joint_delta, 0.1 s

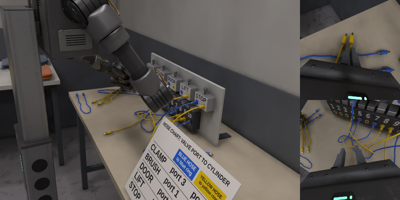R joints 33 18 -78 119 -26 -81 82, 399 21 196, 56 32 -76, 50 -87 0, 30. L joints 19 38 -39 65 -3 -48 82, 561 535 30, 48 43 -77, 66 -75 0, 5. Torso joints 942. Base. Camera -240 -1161 687, 48 80 -37, 86 -51 3

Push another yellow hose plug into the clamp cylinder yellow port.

R500500501500500500500500 L514493489492493519480495 B500500500
